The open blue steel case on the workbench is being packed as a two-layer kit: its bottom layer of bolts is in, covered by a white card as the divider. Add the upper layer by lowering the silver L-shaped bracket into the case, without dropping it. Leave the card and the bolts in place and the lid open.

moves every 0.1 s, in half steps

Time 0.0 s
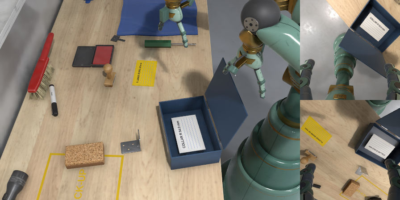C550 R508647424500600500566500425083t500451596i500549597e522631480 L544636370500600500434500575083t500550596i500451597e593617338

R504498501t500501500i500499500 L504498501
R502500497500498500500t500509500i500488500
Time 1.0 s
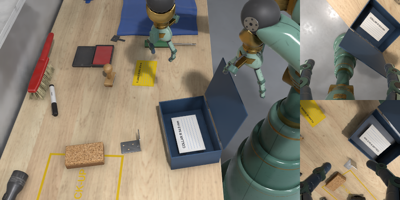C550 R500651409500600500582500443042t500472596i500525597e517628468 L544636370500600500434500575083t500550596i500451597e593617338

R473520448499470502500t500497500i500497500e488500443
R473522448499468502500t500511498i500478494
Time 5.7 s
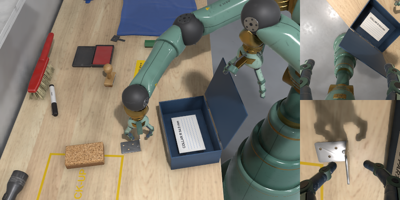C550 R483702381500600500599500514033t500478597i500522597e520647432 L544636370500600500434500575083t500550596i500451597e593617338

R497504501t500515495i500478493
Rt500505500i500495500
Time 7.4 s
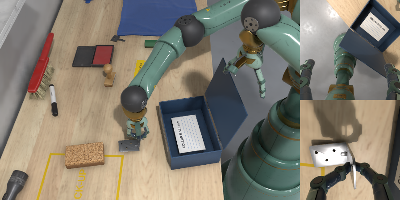C550 R483703381500600500599500514000t500498594i500505596e520647430 L544636370500600500434500575083t500550596i500451597e593617338

R503488502t500526474i500463445
R506478502t500525476
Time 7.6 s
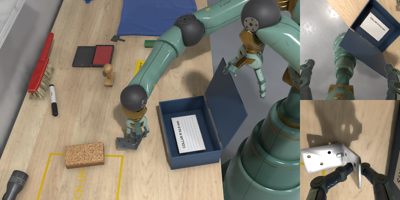C550 R483702381500600500599500514000t500500592i500506596e520647431 L544636370500600500434500575083t500550596i500451597e593617338

R507468500
R506462502
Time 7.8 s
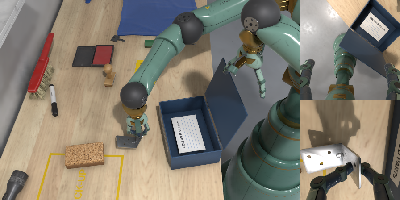C550 R483699380500600500599500514000t500500592i500506596e519645432 L544636370500600500434500575083t500550596i500451597e593617338

R507460504t500525477i500463444
R508456506
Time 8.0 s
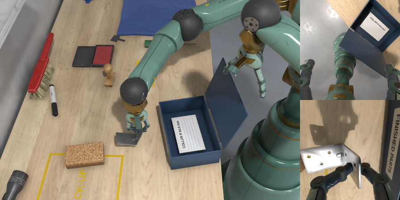C550 R483696381500600500599500514000t500500592i500506596e519643433 L544636370500600500434500575083t500550596i500451597e593617338

R509456504
R513456502
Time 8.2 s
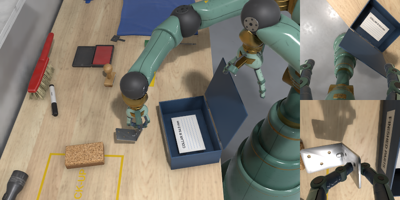C550 R484690381500600500599500514000t500500593i500506596e518641435 L544636370500600500434500575083t500550596i500451597e593617338

R516460501
R521466502i500464443
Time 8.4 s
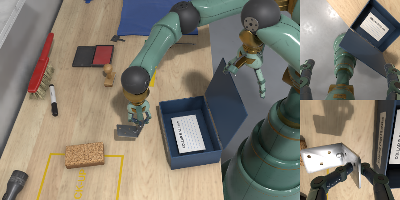C550 R485685381500600500599500514000t500500593i500506596e517640436 L544636370500600500434500575083t500550596i500451597e593617338

R522474503
R524480504
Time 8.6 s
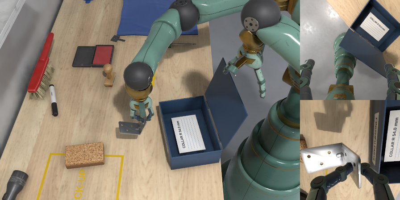C550 R487683381500600500599500514000t500500593i500505596e517639438 L544636370500600500434500575083t500550596i500451597e593617338

R521484505
R517488504
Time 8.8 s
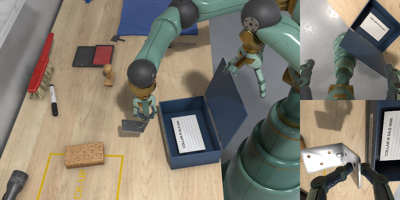C550 R489682382500600500599500514000t500500593i500505596e516638439 L544636370500600500434500575083t500550596i500451597e593617338

R514492500
Rt500525478i500464442
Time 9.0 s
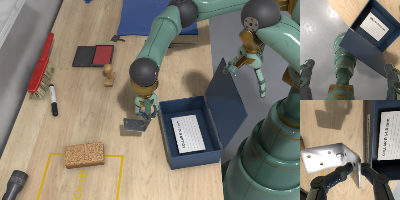C550 R490681382500600500599500514000t500500593i500505596e516638440 L544636370500600500434500575083t500550596i500451597e593617338

hold
hold
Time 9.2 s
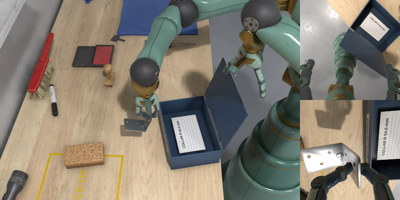C550 R490681382500600500599500514000t500500593i500505596e516638440 L544636370500600500434500575083t500550596i500451597e593617338

R509496501
R513496502
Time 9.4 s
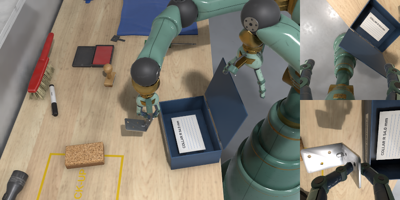C550 R491680382500600500599500514000t500500593i500506596e516638440 L544636370500600500434500575083t500550596i500451597e593617338

R522494503501498496500t500524478i500464441
R530492506502498494500
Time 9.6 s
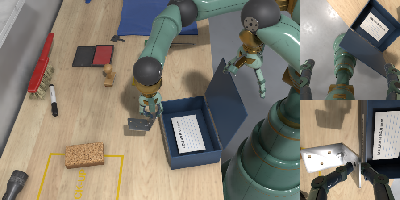C550 R493680382502600500599498515000t500500593i500506596e516638441 L544636370500600500434500575083t500550596i500451597e593617338

R537490506500500493500
R543490507501500491500
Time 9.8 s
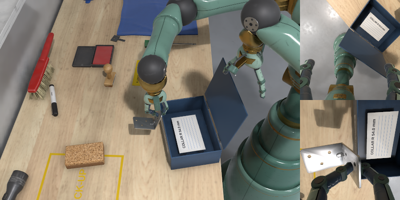C550 R498679383505600500599495515000t500500593i500506596e516638442 L544636370500600500434500575083t500550596i500451597e593617338

R547492510502500489500t500524479i500465440
R549492509502500489500
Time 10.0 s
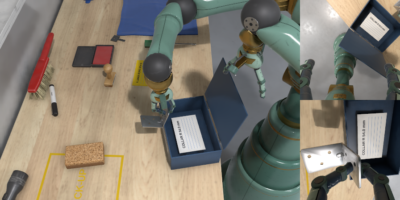C550 R503678384509600501598491515000t500500593i500506596e516638444 L544636370500600500434500575083t500550596i500451597e593617338

R549490509502500487500
R548490511502500487500
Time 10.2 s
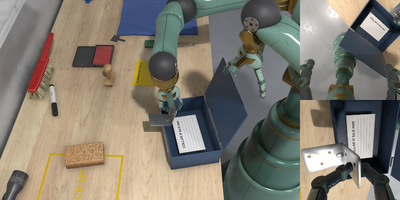C550 R508677385515599502598485515000t500500593i500506596e516639445 L544636370500600500434500575083t500550596i500451597e593617338

R548496511502500487500
R545502509502498487500
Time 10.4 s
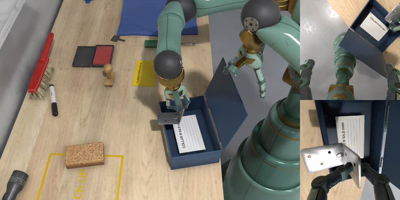C550 R513677386519598502597480515000t500500593i500506596e516639447 L544636370500600500434500575083t500550596i500451597e593617338

R542504506502498487500
R537506506502500487500
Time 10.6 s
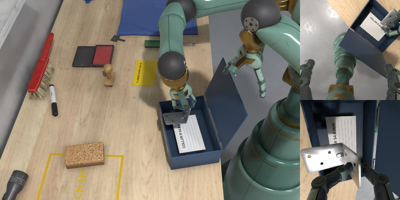C550 R517678387524597503596475515000t500500593i500506596e516640447 L544636370500600500434500575083t500550596i500451597e593617338

R531508504503500488500
R527512504502500489500
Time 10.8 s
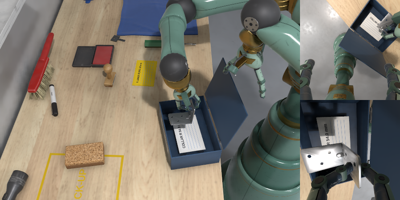C550 R520679387529596504594471515000t500500593i500506596e516642448 L544636370500600500434500575083t500550596i500451597e593617338

R524516504502500489500
R519520503501500491500t500524480i500466439
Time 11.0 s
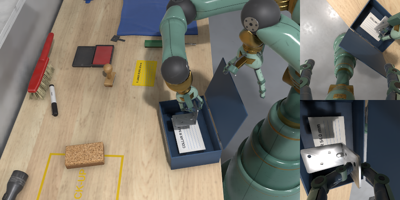C550 R522681387532595505594468515000t500500593i500506596e516643448 L544636370500600500434500575083t500550596i500451597e593617338

R513524502500500493500
R509524501500500493500
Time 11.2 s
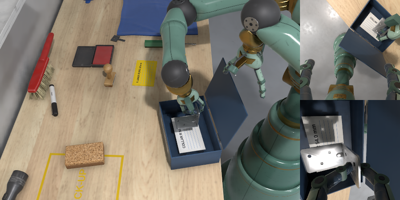C550 R523685388535593505592464515000t500500594i500506596e517644448 L544636370500600500434500575083t500550596i500451597e593617338

R506524502
R506524502501500498500
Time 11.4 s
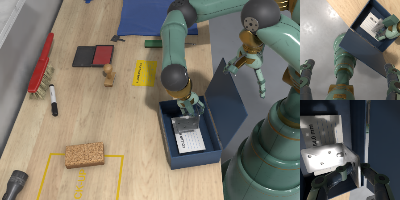C550 R523687388537593505592463515000t500499594i500506596e517646448 L544636370500600500434500575083t500550596i500451597e593617338

R507522500
R506520499
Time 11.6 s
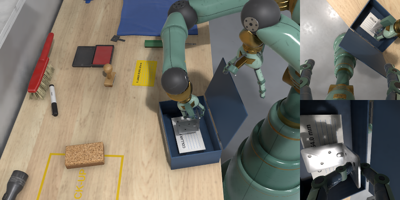C550 R524690388537593505592463515000t500499594i500506596e517647448 L544636370500600500434500575083t500550596i500451597e593617338

R503518499
R503516499
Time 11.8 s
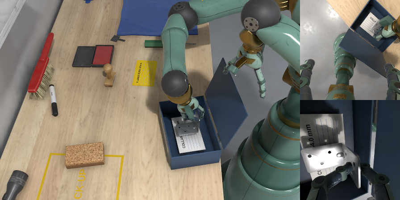C550 R524692388537593505592463515000t500499594i500506596e518648448 L544636370500600500434500575083t500550596i500451597e593617338

R503510499
R503504499
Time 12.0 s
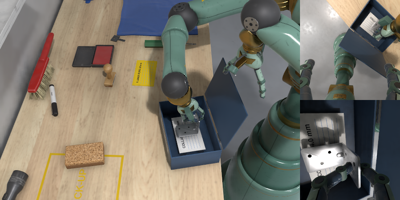C550 R524693387537593505592463515000t500499594i500506596e518649447 L544636370500600500434500575083t500550596i500451597e593617338

hold
R503498499
R503498499
hold
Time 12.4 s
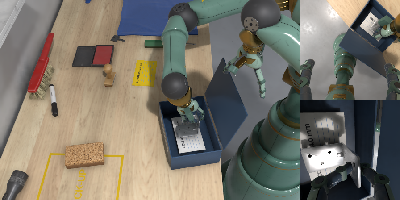C550 R524693387537593505592463515000t500499594i500506596e518649447 L544636370500600500434500575083t500550596i500451597e593617338

hold
R504500501t500524480i500467438
R504504501499500502500
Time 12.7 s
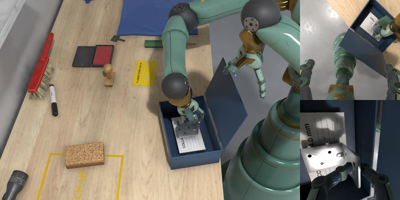C550 R524694387537593505592463515000t500499594i500506596e518649447 L544636370500600500434500575083t500550596i500451597e593617338

R502506501
R502508501
